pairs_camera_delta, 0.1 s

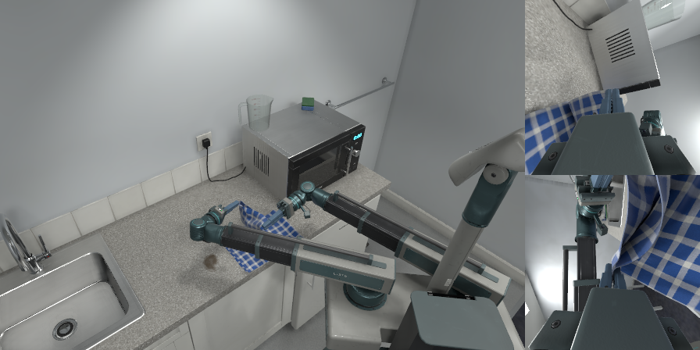R 12 201 1398, -75 56 -36, 18 69 70, 3. L -113 123 1500, 52 -33 79, 35 -76 -55, 1. Camera 2107, 0 -78 -62

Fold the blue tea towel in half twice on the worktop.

R: position x=+17 y=-18 z=+2 rotation rx=-2.0 ry=-1.4 rz=+1.8 grip=-2 | L: position x=+17 y=-18 z=+2 rotation rx=+1.9 ry=+2.6 rz=-1.8 grip=-1
